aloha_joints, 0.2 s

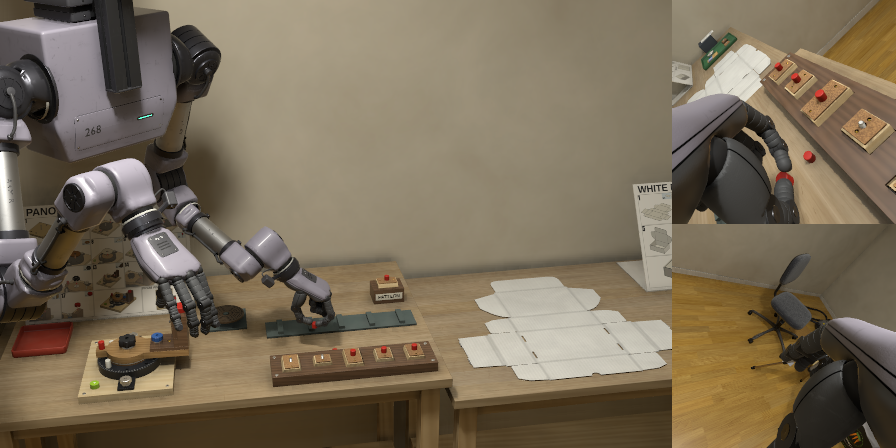R joints 19 17 123 -164 104 -171, 488 -203 1243, 0 0 -100, 100 0 0, 96, tips 15 -12 123, 26 105 124, 5 106 125, -16 106 122, -40 102 103. L joints -30 0 99 -34 -43 58, 272 327 907, 0 0 -100, -79 -62 0, 0, tips 15 -35 108, 22 -56 110, 5 -45 63, -12 -43 56, -28 -40 51. Torso joints 783. Base. Camera 1451 -933 1879, -61 69 -38, 76 65 -2
[-0.528, -0.005, 1.720, -0.587, -0.748, 1.006, 0.00, 0.015, -0.035, 0.108, 0.022, -0.056, 0.110, 0.005, -0.045, 0.063, -0.012, -0.043, 0.056, -0.028, -0.040, 0.051, 0.332, 0.288, 2.151, -2.860, 1.813, -2.980, 1.00, 0.015, -0.012, 0.123, 0.026, 0.105, 0.124, 0.005, 0.106, 0.125, -0.016, 0.106, 0.122, -0.040, 0.102, 0.103, 0.783, 0.000, 0.000, 0.000]

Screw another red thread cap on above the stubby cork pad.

[-0.437, -0.042, 1.702, -0.445, -0.707, 0.665, 0.00, 0.017, -0.041, 0.106, 0.021, -0.049, 0.106, 0.005, -0.045, 0.063, -0.012, -0.043, 0.055, -0.027, -0.039, 0.052, 0.333, 0.288, 2.150, -2.859, 1.813, -2.980, 1.00, 0.015, -0.012, 0.123, 0.026, 0.105, 0.124, 0.005, 0.106, 0.125, -0.016, 0.106, 0.122, -0.040, 0.102, 0.103, 0.783, 0.000, 0.000, 0.000]
